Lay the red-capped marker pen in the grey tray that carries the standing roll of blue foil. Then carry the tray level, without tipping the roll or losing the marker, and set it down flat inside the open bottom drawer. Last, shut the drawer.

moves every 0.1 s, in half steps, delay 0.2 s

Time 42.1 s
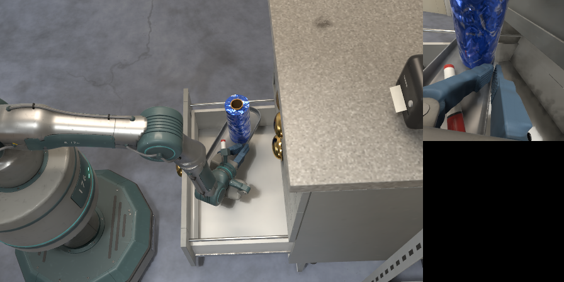C561 R501839425544541580587502451002e450717372

R496584493499502502500
R495570491495500506500
R495558489494500506500
R494548487494502506500
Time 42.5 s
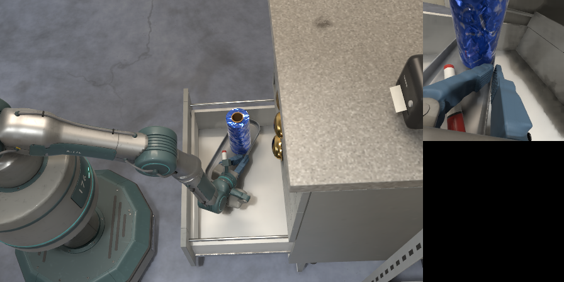C561 R501859425543543579587502451002e443740372

R495540489495502506500
R495532491499500504500
R496524495502500501500
R496516495502502501500
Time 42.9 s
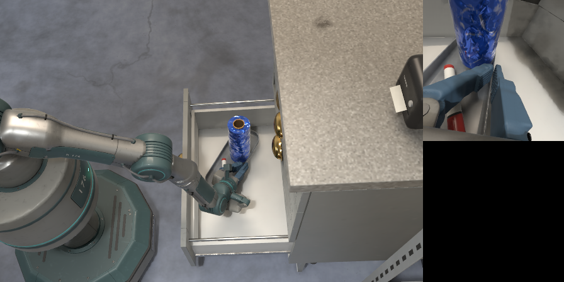C561 R500871423542551575587502451003e439749372

R497510497502502501500
R497506497499500502500
R497508497495500504500
R499508496493500504500
